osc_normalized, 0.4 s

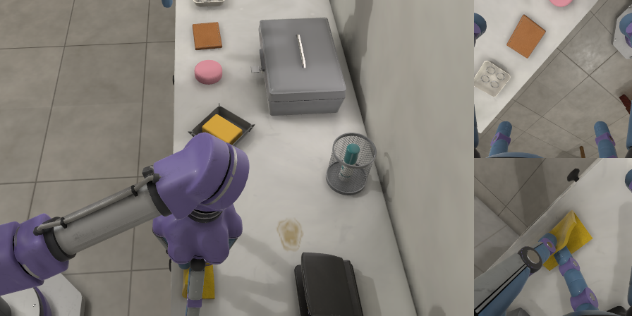R 588 -358 844, -17 5 -98, 94 -28 -18, 0, tips 0 -7 182, 115 0 177, 0 13 182, -115 0 177. L 738 224 1023, 0 0 -100, -36 -93 0, 195, tips 0 110 179, 110 0 179, 0 -110 179, -110 0 179. Camera 536 -743 1650, 20 56 -80, 94 -34 0

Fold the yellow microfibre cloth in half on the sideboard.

[0.071, -0.034, -0.033, 0.025, 0.104, 0.001, 1.00, 0.000, 0.000, 0.000, 0.000, 0.000, 0.000, 0.000, 0.000, 0.000, 0.000, 0.000, 0.000, 0.000, 0.000, 0.000, 0.000, 0.000, 0.000, -1.00, 0.000, 0.000, 0.000, 0.000, 0.000, 0.000, 0.000, 0.000, 0.000, 0.000, 0.000, 0.000]
